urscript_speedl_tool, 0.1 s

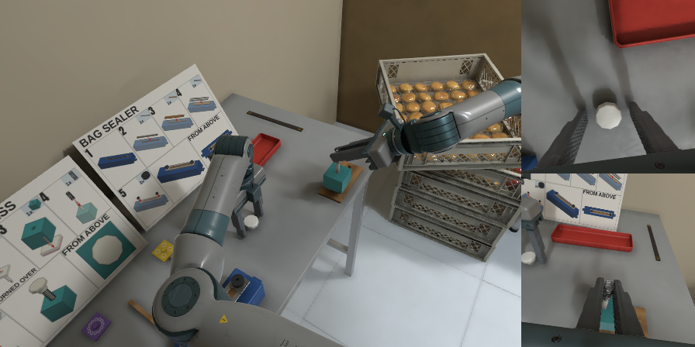R 130 645 659, -65 60 46, 58 0 82, 15. L -113 763 547, 1 100 0, 56 0 83, 68. Camera 782, -8 72 69, 99 11 0

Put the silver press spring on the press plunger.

speedl(in_tool([-0.019, -0.001, 0.015, 0.00, 0.00, 0.00]), a=5) # right
rq_move(230) # right
speedl(in_tool([0.000, 0.000, 0.000, 0.00, 0.00, 0.00]), a=5) # left
rq_move(119) # left
